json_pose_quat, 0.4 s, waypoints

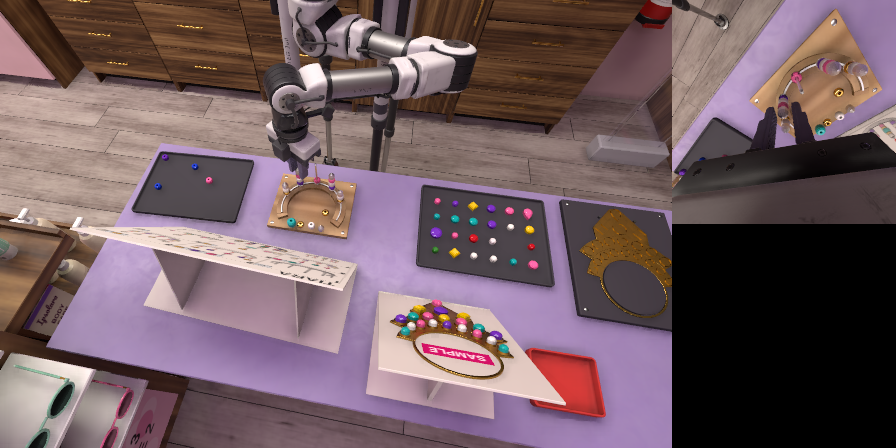R 593 87 85, 0 0 -100, 36 93 0, 22. Base. Camera 1027 354 714, -46 -19 -87, -35 93 -1
{"arm": {"position": [0.593, 0.087, 0.085], "rotation": [0.001, -0.181, -0.983, 0.002], "gripper": 0.022}, "base": [0.000, 0.000, 0.000]}

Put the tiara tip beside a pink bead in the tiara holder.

{"arm": {"position": [0.593, 0.087, 0.084], "rotation": [0.001, -0.282, -0.959, 0.000], "gripper": 0.000}}
